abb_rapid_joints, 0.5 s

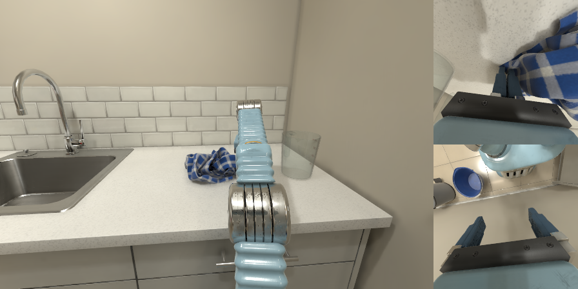R joints -18 -2 22 84 -15 110 37, 313 -138 941, 0 0 -100, 0 100 0, 94. L joints 40 1 -36 52 0 87 -11, 157 718 929, 14 35 -93, -92 39 0, 7. Torso joints 253. Camera -21 94 1203, 9 95 -29, 100 -9 0
T_ROB_R: MoveAbsJ [-18.2,-1.8,22.2,84.2,-15.4,110.1,36.7], vmax, fine, tool0;
T_ROB_R: g_MoveTo 94.0;
T_ROB_L: MoveAbsJ [40.3,0.5,-36.4,51.5,-0.3,86.7,-11.0], vmax, fine, tool0;
T_ROB_L: g_MoveTo 7.3;
Set_torso [253.4];

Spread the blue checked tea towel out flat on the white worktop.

T_ROB_R: MoveAbsJ [-18.2,-1.8,22.2,84.1,-15.4,110.2,36.7], vmax, fine, tool0;
T_ROB_L: MoveAbsJ [39.2,0.4,-35.5,48.5,-3.5,89.6,-7.9], vmax, fine, tool0;
T_ROB_L: g_MoveTo 1.2;
